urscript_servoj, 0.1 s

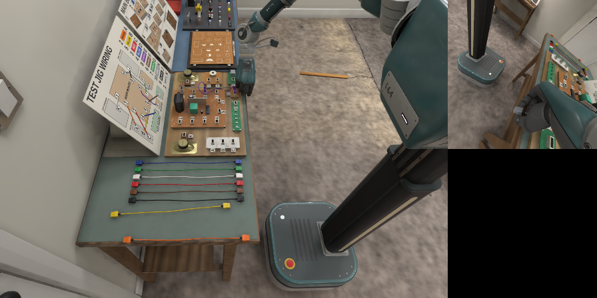R joints 67 78 -121 74 -36 50 56, 319 -461 779, -4 -10 -99, 6 99 -11, 6, tips 15 32 125, 15 63 126, 7 43 74, -10 40 66, -22 39 60. Torso joints 780. Base. Camera 455 369 1550, -3 -57 -82, -100 3 1
servoj([1.1750, 1.3532, -2.1133, 1.2951, -0.6225, 0.8748, 0.9687])
rq_move(239)
set_thumb([0.015, 0.032, 0.125])
set_index([0.015, 0.063, 0.126])
set_middle([0.007, 0.043, 0.074])
set_ring([-0.010, 0.040, 0.066])
set_little([-0.022, 0.039, 0.060])
set_torso([0.780])
set_base([0.000, 0.000, 0.0000])

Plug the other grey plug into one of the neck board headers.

rq_move(255)
set_thumb([0.016, 0.041, 0.122])
set_index([0.016, 0.054, 0.123])
set_middle([0.007, 0.043, 0.071])
set_ring([-0.010, 0.040, 0.063])
set_little([-0.021, 0.039, 0.057])
